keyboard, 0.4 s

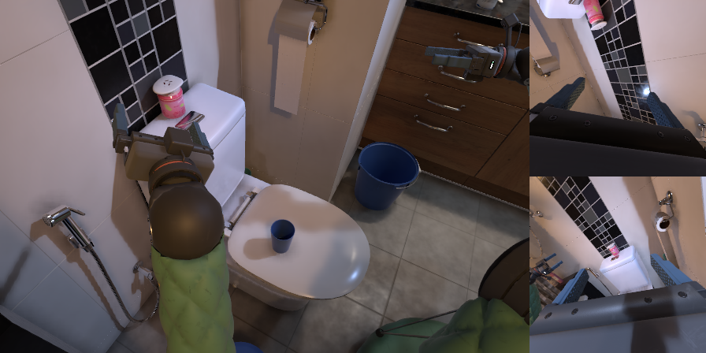R 410 397 712, -96 7 28, 29 33 90, 110. L -157 351 401, -36 7 93, -82 -51 -27, 110. Camera 1409, 2 77 64, 100 -3 0

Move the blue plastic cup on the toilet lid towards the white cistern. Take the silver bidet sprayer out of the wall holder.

L> r1 k17 e4 j43
